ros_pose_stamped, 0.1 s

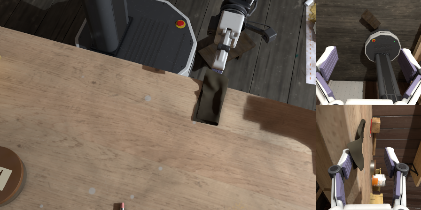R 395 -461 908, -1 -100 -9, 0 -9 100, 53. L 680 248 1250, 0 0 -100, 0 -100 0, 96. Camera 392 -875 1558, -13 41 -90, 95 30 0
right_pose: {position: {x: 0.3950, y: -0.4612, z: 0.9075}, orientation: {x: 0.738, y: -0.002, z: -0.002, w: 0.675}}
right_gripper: {position: 0.0534}
left_pose: {position: {x: 0.6803, y: 0.2483, z: 1.2495}, orientation: {x: -1.000, y: 0.000, z: 0.001, w: 0.001}}
left_gripper: {position: 0.0960}

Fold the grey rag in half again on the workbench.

right_pose: {position: {x: 0.3936, y: -0.4596, z: 0.9067}, orientation: {x: 0.736, y: -0.001, z: 0.003, w: 0.677}}
right_gripper: {position: 0.0474}
left_pose: {position: {x: 0.6803, y: 0.2482, z: 1.2495}, orientation: {x: -1.000, y: 0.000, z: 0.000, w: 0.001}}
